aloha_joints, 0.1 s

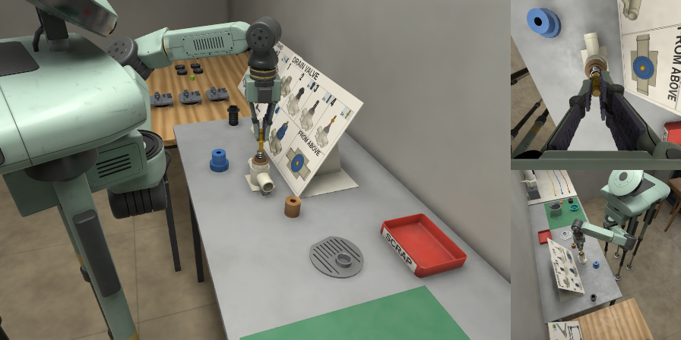R joints -73 115 62 116 54 101 -114, 579 29 167, 0 0 -100, 86 -50 0, 10. Torso joints 584. Base. Camera 58 -619 611, 51 65 -56, 80 -60 2
[-1.270, 2.015, 1.074, 2.031, 0.941, 1.765, -1.982, 0.08, 0.584, 0.000, 0.000, 0.000]

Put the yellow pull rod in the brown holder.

[-1.257, 2.045, 1.047, 1.987, 0.909, 1.794, -1.975, 0.05, 0.584, 0.000, 0.000, 0.000]
